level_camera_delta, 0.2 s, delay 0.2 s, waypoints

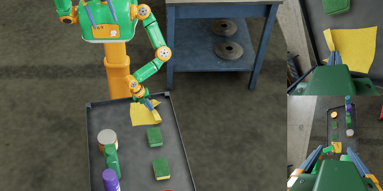R -191 859 1182, 29 87 -40, -95 30 -4, 80. L -15 1403 1174, 39 92 4, -91 40 -11, 2. Camera 2271, -3 74 67, 100 4 0

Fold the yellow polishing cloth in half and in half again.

R500500500501500501500 L475499497499500502501
